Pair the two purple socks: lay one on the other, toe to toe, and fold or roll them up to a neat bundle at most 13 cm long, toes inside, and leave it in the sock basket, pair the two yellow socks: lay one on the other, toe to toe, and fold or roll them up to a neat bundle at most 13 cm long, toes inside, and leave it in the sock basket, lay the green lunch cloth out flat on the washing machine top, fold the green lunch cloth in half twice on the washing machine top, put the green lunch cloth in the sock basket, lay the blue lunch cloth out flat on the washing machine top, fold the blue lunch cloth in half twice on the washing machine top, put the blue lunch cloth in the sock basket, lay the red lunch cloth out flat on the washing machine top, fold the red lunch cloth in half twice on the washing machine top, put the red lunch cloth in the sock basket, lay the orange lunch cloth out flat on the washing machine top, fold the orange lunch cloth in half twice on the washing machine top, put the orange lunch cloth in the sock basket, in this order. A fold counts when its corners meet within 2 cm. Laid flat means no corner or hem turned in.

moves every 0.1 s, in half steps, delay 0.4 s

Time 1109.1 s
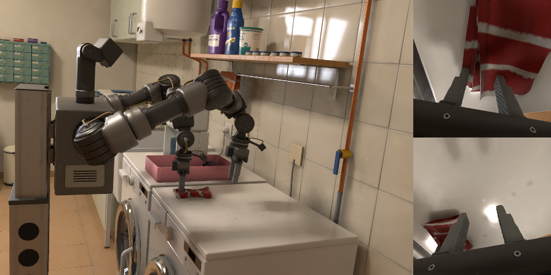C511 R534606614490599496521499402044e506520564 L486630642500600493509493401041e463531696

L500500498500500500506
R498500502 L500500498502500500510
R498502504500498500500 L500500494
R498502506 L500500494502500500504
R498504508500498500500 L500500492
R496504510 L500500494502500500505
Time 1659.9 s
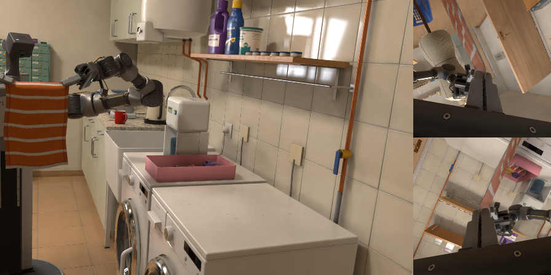C511 R344530593590531531456561566002e232544557 L376530617446531422552439440002e442540719

B509500498
B517500499
B525500499
B533500500
B539500500
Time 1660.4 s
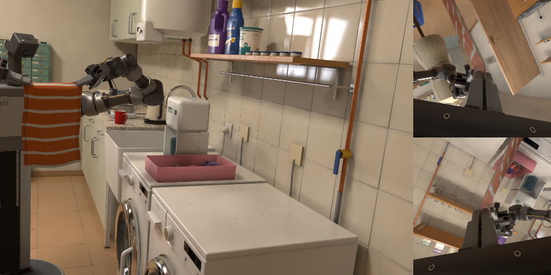C511 R352530597588531537452561563002e243544553 L382530623451531418555439443002e441540728

B545500500
B550500500
B556500500
R502500498 B561500500
B565500500
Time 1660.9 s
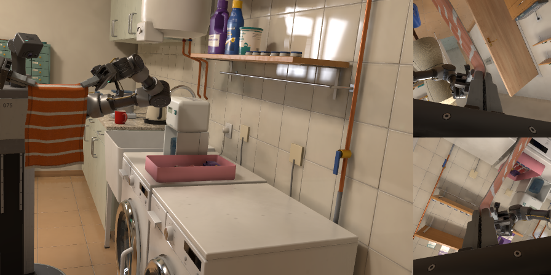C511 R364530583588531537452561563002e255544539 L394530609451531419555439443002e453540714

B569500500
B572500500
B572500500
B573500500
B574500500
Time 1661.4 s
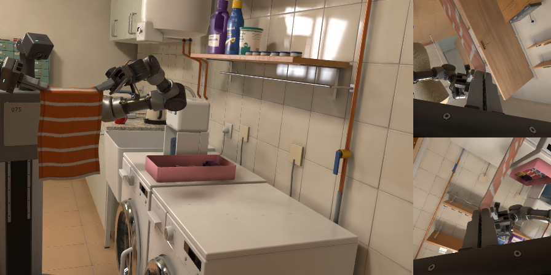C511 R384530557588531537452561563002e275544513 L415530584451531419555439443002e474540689

B573500500
B572500500
B569500500
B566500500
B563500500
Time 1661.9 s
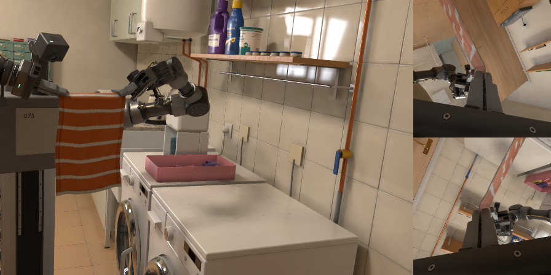C511 R410530527588531537452561563002e300544483 L440530553451531419555439443002e499540659

B559500500
B553500500
B548500500
B542500500
B535500500
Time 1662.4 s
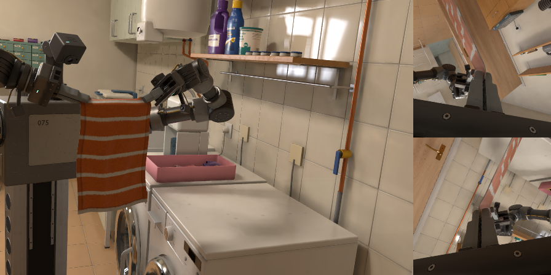C511 R432530500588531537452561563002e322544457 L462530526451531419555439443002e521540632

B528500500
B521500500
B514500500
hold
B501500503
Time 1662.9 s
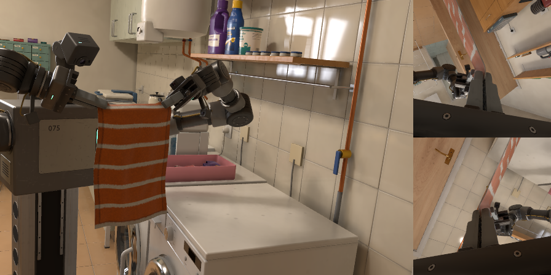C511 R445530483588531537452561563002e336544440 L476530510451531419556439443002e534540616

B500500510
B501500519
B501500528
R504502500 B501500536
B501500544
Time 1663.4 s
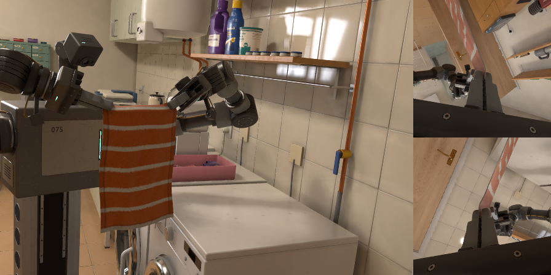C511 R448530482587531538451561563002e340544437 L478530509452531418556439444002e536540615

R500498504 L500498504 B502500551
B502500557
L502500502 B503500562
B503500568
L500500502 B503500574
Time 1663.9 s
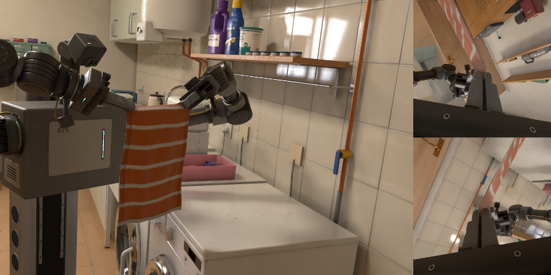C511 R463530492581531550443561555002e362544432 L489530522464531412563439452002e531540636

B503500578
L500498504500498500500 B504500580
R500500502 B504500582
R500500500500498500500 L500500500 B503500584
B503500585
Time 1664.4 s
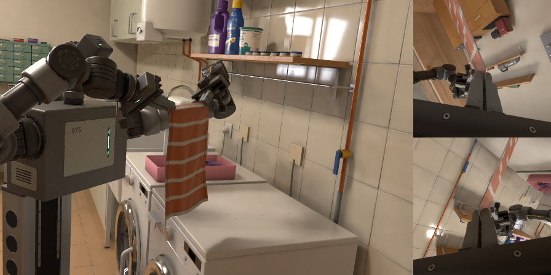C511 R486530514566531569431561539002e403544430 L503530550487531406573439470002e514540671

B504500585
B504500584
B503500582
B503500579
B503500576
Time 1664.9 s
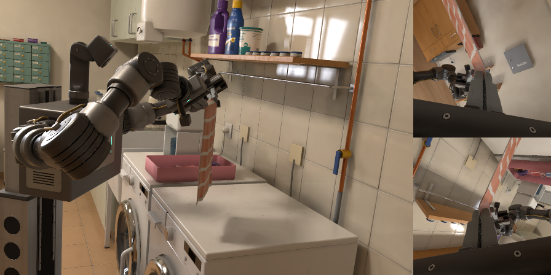C511 R504530547541531586422561515002e451544443 L509530588517531407579439494002e483540706

B503500572
B503500566
B503500561
B503500555
B502500548
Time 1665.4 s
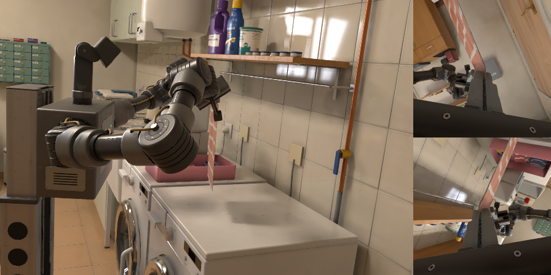C511 R511530579517531594421561494002e483544461 L505530619541531414578439515002e453540725

R500500496 B502500541
L500500498 B501500533
R500500496500502500500 B501500524
L502500496 B501500516
R500498496 B501500508
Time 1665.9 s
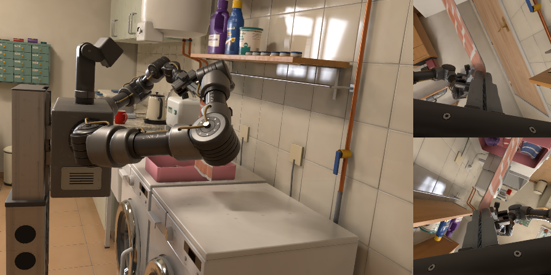C511 R510530606496531595424561477002e512544489 L496530644559531425573439532002e418540737

hold
L500498498
hold
hold
hold
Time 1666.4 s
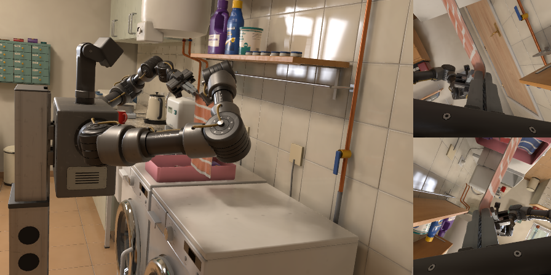C511 R509530613492531595425561474002e517544495 L493530650563531429571439536002e411540738

hold
R498500498500500502500 L498500498498500502500
R494502494500500504500 L494502496496502502500
R488504490502498508500 L490504492494504504500
R484506488502496512500 L486506488492506506500
R480510484502496514500 L482508484488506510500
R476512480502496518500 L480512482486508512500
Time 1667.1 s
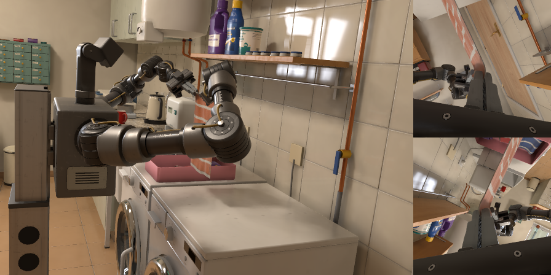C511 R509530612492531595425560474002e517544495 L493530649562531428571440536002e411540738

R472512478502496520500 L476512482484510514500
R468514476502494522500 L472512480482510514500
R466514476502494524500 L470514480482510514500
R466516476502494524500 L470516478482512516500
R466516476502494524500 L470516478480512518500
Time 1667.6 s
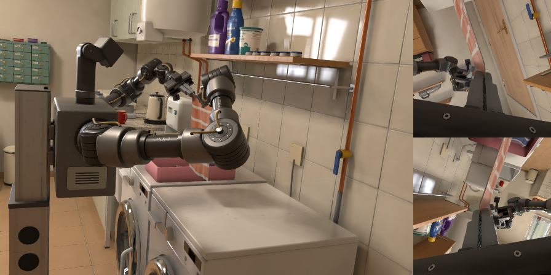C511 R504532608486528595418551473002e516550490 L489532646556529422578449537002e411544739

R466516478500492524500 L470516478482512516500
R468516478500492524500 L470516480482512516500
R468516480500492522500 L470516482484512516500
R470516482500492520500 L474516484486512516500
R472516486498492520500 L474516486490512514500
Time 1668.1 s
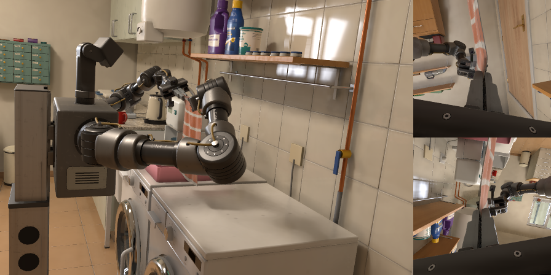C511 R496536602477522595411534470002e513557483 L481536640545523414587466536002e410551741

R474516488498494518500 L476516490492510514500
R476516490496494516500 L476516492492508514500
R474516490496492516500 L474518490492510516500
R474518490496490516500 L472516490492510516500e492512504
R474518490496490516500 L474518490492510516500e492510500
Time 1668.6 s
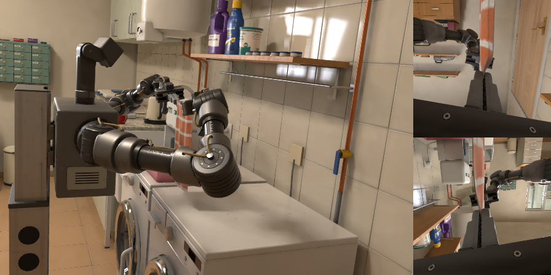C511 R489540598468518593408519465002e511562479 L475540636534518408593481531002e409556741

R474518490496490516500 L474518490494510514500
R474518490496490516500 L474520492494510514500
R476518492496490514500 L476518492494508514500
R478520492496492514500 L478520492494508514500
R478520492496492514500 L478520494494508512500
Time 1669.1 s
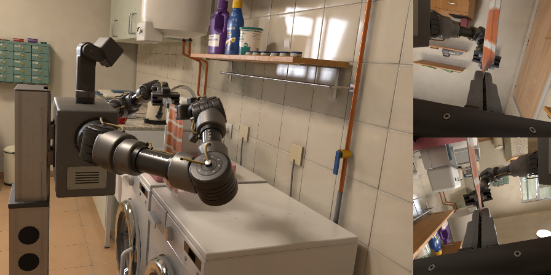C511 R482544596459515590409505458002e510566477 L469544634525515404597496524002e408560742

R482520492496492514500e492512490 L482520494494508512500
R486520494496492512500 L484520494494506512500
R490522496496496510500 L488522496496504512500
R492524498496498510500 L492524498496502510500
R496526498498498508500 L496524500498502508500
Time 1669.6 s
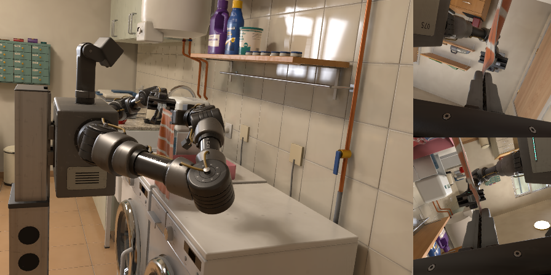C511 R476549594451513586413491452002e509571476 L463549632516513402598508517002e406564742

R500526500498498506500 L500526500498502506500
R502528500496500506500 L502528500500500506500
R502528500 L502530500500500506500
R500530500496502504500 L500530502500500506500
R500528500496500504500 L500528502500500506500
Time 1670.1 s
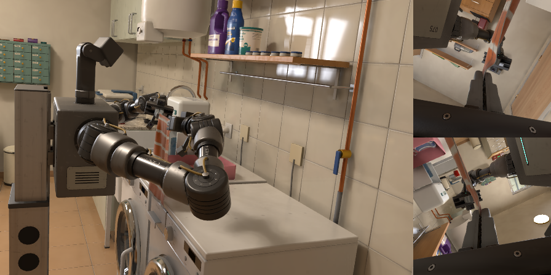C511 R474555593446510584416482448002e507575474 L460555631511510401597518513002e405569742

R500518500498500504500 L500518500
hold
L500500500
hold
hold
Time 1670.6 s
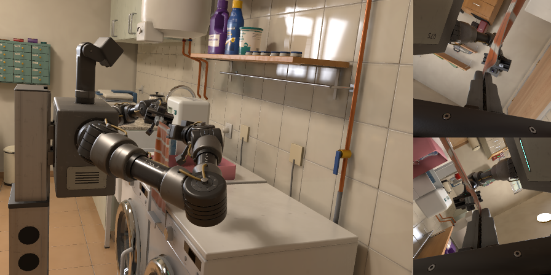C511 R474562593446511584417477449002e506578473 L460562631511510401596523513002e405572742

hold
hold
R502500502 L502500502
R502502502
hold
